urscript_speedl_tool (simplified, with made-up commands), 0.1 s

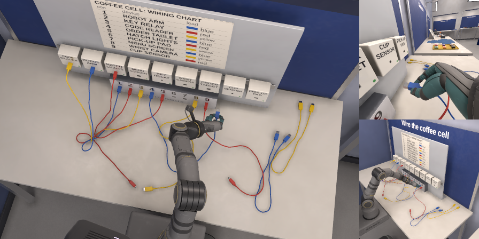R 143 1609 646, 24 65 73, 95 0 -32, 4, tips 12 28 104, 14 50 106, 6 38 53. Base. Camera 1755, 0 93 37, 100 0 0

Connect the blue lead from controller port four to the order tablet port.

speedl(in_tool([0.131, -0.124, -0.017, 0.21, 0.01, -0.20]), a=5)
rq_move(255)
set_thumb([0.000, 0.000, 0.000])
set_index([0.000, 0.000, 0.000])
set_middle([0.000, 0.000, 0.000])
set_base([0.000, 0.000, 0.00])
